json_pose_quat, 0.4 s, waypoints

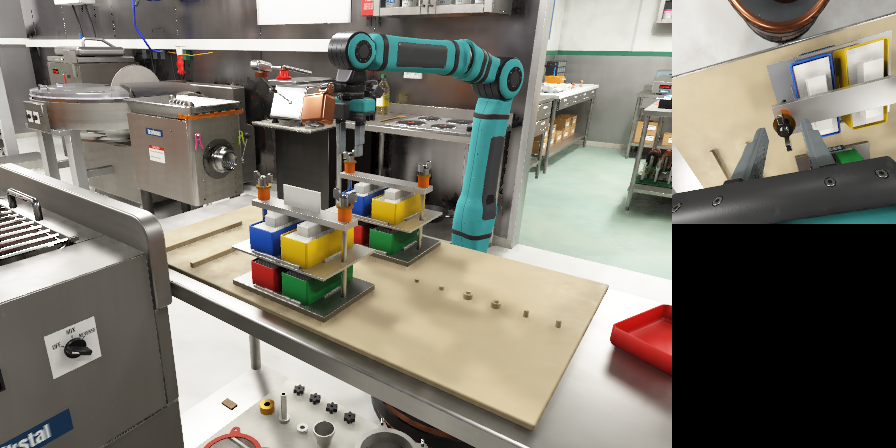R 463 -262 231, 0 1 -100, 32 95 1, 40. Base. Camera 1561 106 465, -88 -32 -34, -35 94 1
{"arm": {"position": [0.463, -0.262, 0.231], "rotation": [0.001, 0.162, 0.987, 0.003], "gripper": 0.040}, "base": [0.000, 0.000, 0.000]}

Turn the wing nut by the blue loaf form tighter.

{"arm": {"position": [0.462, -0.262, 0.219]}}
